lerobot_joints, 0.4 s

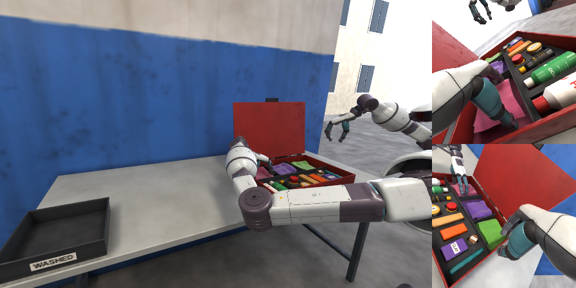R joints 122 58 -57 119 84 -85 30, 674 -191 1065, 0 0 -100, 87 50 0, 31, tips 21 32 154, 30 84 154, 6 84 154. L joints 97 54 -50 87 115 -81 -62, 760 267 861, 0 -20 -98, 0 98 -20, 115, tips 24 10 153, 30 -126 155, 6 -126 155. Torso joints 277. Base. Camera -117 974 1361, 87 -40 -28, -41 -91 2
{"right_j1.pos": 121.9, "right_j2.pos": 58.2, "right_j3.pos": -57.0, "right_j4.pos": 119.2, "right_j5.pos": 83.8, "right_j6.pos": -84.7, "right_j7.pos": 29.7, "right_grip.pos": 26, "right_thumb_x.pos": 21.1, "right_thumb_y.pos": 32.4, "right_thumb_z.pos": 153.6, "right_index_x.pos": 29.7, "right_index_y.pos": 83.6, "right_index_z.pos": 154.4, "right_middle_x.pos": 5.7, "right_middle_y.pos": 83.5, "right_middle_z.pos": 154.4, "left_j1.pos": 97.3, "left_j2.pos": 53.7, "left_j3.pos": -50.2, "left_j4.pos": 87.4, "left_j5.pos": 115.4, "left_j6.pos": -81.3, "left_j7.pos": -62.3, "left_grip.pos": 97, "left_thumb_x.pos": 23.7, "left_thumb_y.pos": 9.9, "left_thumb_z.pos": 152.9, "left_index_x.pos": 30.1, "left_index_y.pos": -125.9, "left_index_z.pos": 154.8, "left_middle_x.pos": 5.6, "left_middle_y.pos": -125.7, "left_middle_z.pos": 154.6, "t1.pos": 277.2, "forward.pos": 0.0, "left.pos": 0.0, "turn_left.pos": 0.0}

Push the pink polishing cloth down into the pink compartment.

{"right_j1.pos": 121.9, "right_j2.pos": 58.2, "right_j3.pos": -57.0, "right_j4.pos": 119.2, "right_j5.pos": 83.8, "right_j6.pos": -84.7, "right_j7.pos": 29.8, "right_grip.pos": 26, "right_thumb_x.pos": 21.2, "right_thumb_y.pos": 32.5, "right_thumb_z.pos": 153.6, "right_index_x.pos": 29.6, "right_index_y.pos": 83.8, "right_index_z.pos": 154.3, "right_middle_x.pos": 5.8, "right_middle_y.pos": 83.7, "right_middle_z.pos": 154.8, "left_j1.pos": 98.6, "left_j2.pos": 53.6, "left_j3.pos": -49.4, "left_j4.pos": 87.5, "left_j5.pos": 115.8, "left_j6.pos": -82.6, "left_j7.pos": -60.9, "left_grip.pos": 97, "left_thumb_x.pos": 22.5, "left_thumb_y.pos": 10.0, "left_thumb_z.pos": 152.9, "left_index_x.pos": 30.0, "left_index_y.pos": -125.8, "left_index_z.pos": 154.9, "left_middle_x.pos": 5.6, "left_middle_y.pos": -125.9, "left_middle_z.pos": 154.6, "t1.pos": 277.3, "forward.pos": 0.0, "left.pos": 0.2, "turn_left.pos": 0.0}
